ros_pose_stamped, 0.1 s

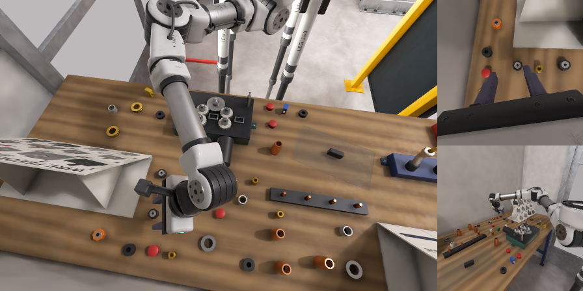R 862 -208 97, 17 -58 -79, -96 -27 -1, 48. Base. Camera 911 -53 609, -44 -7 -90, -16 99 0
pose: {position: {x: 0.8622, y: -0.2076, z: 0.0967}, orientation: {x: 0.755, y: -0.571, z: 0.258, w: 0.191}}
gripper: {position: 0.0484}
base: {forward: 0.0000, left: 0.0000, turn_left: 0.000}

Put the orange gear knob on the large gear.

pose: {position: {x: 0.8972, y: -0.2551, z: 0.0842}, orientation: {x: 0.733, y: -0.581, z: 0.282, w: 0.214}}
base: {forward: 0.0001, left: 0.0001, turn_left: 0.000}
